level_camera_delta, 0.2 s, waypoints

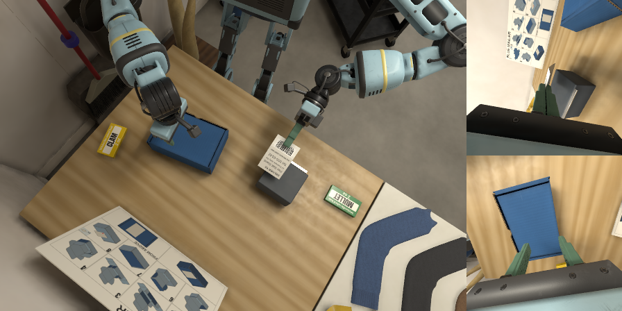R -129 799 301, 1 100 0, -39 0 -92, 56. L 194 806 275, -52 34 -79, 18 94 28, 0. Base. Camera 1766, 4 96 28, 100 -4 0

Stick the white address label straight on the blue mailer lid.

R500500500 L466494520499497500501 B500500500
